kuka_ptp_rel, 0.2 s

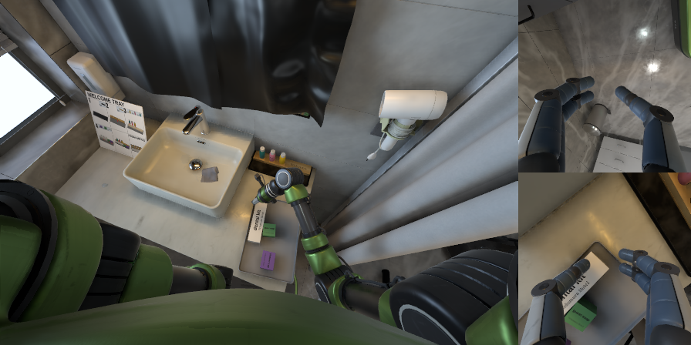R joints -25 -2 105 39 -96 70, 437 22 894, 32 17 -93, 68 -73 10, 41, tips 0 -30 146, 12 28 146, -12 28 146. L joints 89 -19 98 -19 -94 -25, 47 480 743, 0 34 -94, -51 -81 -29, 30, tips 0 24 145, 12 -23 146, -12 -23 146. Torso joints 703. Base. Camera 97 7 1692, 49 5 -87, 9 -100 0

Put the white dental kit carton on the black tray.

R: PTP_REL {A1 -1.63, A2 -2.44, A3 3.78, A4 0.83, A5 4.82, A6 14.56}
R: GRIP(40.8)
L: GRIP(29.5)
